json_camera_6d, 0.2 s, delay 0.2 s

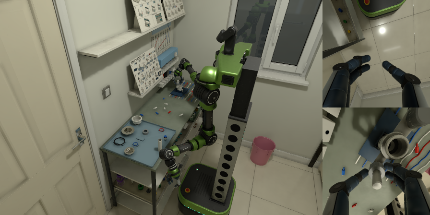R 177 -262 2283, 1 83 56, 97 -14 18, 35, tips 0 -26 145, 12 25 147, -12 27 147. L 80 509 1422, 0 83 55, 68 40 -61, 26, tips 0 22 146, 12 -21 146, -12 -21 146. Base. Camera 1980, 0 -83 -56
{"right": {"position": [0.177, -0.262, 2.283], "rotation": [-0.226, -0.544, 0.808, 0.974, -0.138, 0.180], "gripper": 0.035, "thumb": [0.000, -0.026, 0.145], "index": [0.012, 0.025, 0.147], "middle": [-0.012, 0.027, 0.147]}, "left": {"position": [0.080, 0.509, 1.422], "rotation": [0.732, -0.378, 0.567, 0.682, 0.405, -0.609], "gripper": 0.026, "thumb": [0.000, 0.022, 0.146], "index": [0.012, -0.021, 0.146], "middle": [-0.012, -0.021, 0.146]}, "base": [0.000, 0.000, 0.000]}

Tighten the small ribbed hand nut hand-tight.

{"right": {"position": [0.175, -0.263, 2.282], "rotation": [-0.399, -0.514, 0.759, 0.917, -0.223, 0.331], "gripper": 0.037, "thumb": [0.000, -0.027, 0.145], "index": [0.012, 0.026, 0.147], "middle": [-0.012, 0.026, 0.147]}, "left": {"position": [0.080, 0.509, 1.422], "rotation": [0.732, -0.379, 0.567, 0.682, 0.405, -0.609], "gripper": 0.026, "thumb": [0.000, 0.022, 0.146], "index": [0.012, -0.021, 0.146], "middle": [-0.012, -0.021, 0.146]}, "base": [0.000, 0.000, 0.000]}
